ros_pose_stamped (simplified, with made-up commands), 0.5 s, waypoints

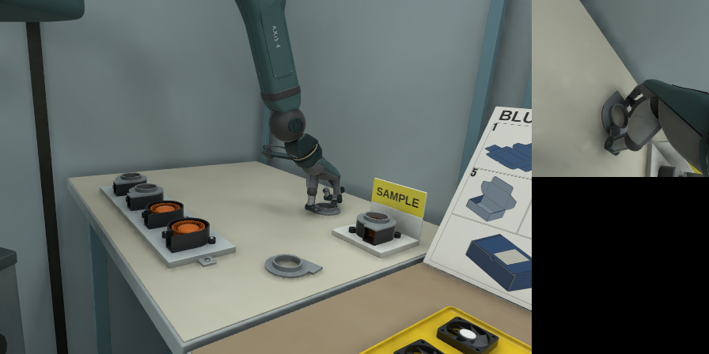R 488 -429 1, -8 -16 -98, 84 -54 2, 27, tips 16 18 106, 16 76 107, 6 44 70. Base. Camera -354 -562 286, 92 31 -24, 33 -94 5
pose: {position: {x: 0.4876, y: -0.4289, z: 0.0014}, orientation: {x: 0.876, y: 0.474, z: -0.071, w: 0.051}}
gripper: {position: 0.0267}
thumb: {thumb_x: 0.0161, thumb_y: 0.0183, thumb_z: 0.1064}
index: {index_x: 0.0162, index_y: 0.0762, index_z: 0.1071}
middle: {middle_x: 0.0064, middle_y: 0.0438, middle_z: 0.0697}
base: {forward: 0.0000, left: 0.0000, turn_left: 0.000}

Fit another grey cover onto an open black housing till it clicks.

pose: {position: {x: 0.4875, y: -0.4291, z: 0.0386}, orientation: {x: 0.876, y: 0.474, z: -0.071, w: 0.052}}
gripper: {position: 0.0117}
thumb: {thumb_x: 0.0171, thumb_y: 0.0253, thumb_z: 0.1054}
index: {index_x: 0.0172, index_y: 0.0692, index_z: 0.1061}
middle: {middle_x: 0.0064, middle_y: 0.0439, middle_z: 0.0638}
